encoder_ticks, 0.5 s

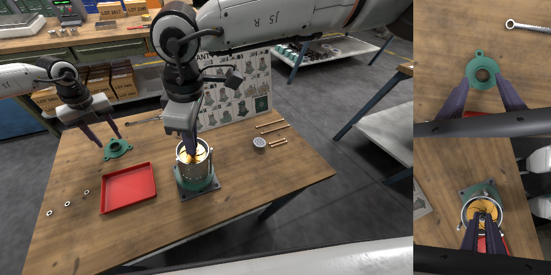R joints 113 13 -104 100 -69 79 9, 392 0 179, 0 0 -100, -96 29 0, 12. L joints 96 42 -110 76 -81 76 -120, 550 302 63, 0 0 -100, 49 -87 0, 56. Torso joints 348. Base. Head -7 50. Camera 146 -9 512, 63 -8 -77, -12 -99 0
3336,2193,870,3184,1266,2945,2151,12,3145,2531,793,2910,1124,2912,688,56,348,0,0,2048,1969,2622

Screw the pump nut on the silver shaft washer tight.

3361,2185,841,3184,1289,2920,2344,7,3144,2531,792,2910,1124,2910,688,56,348,0,0,2048,1969,2622
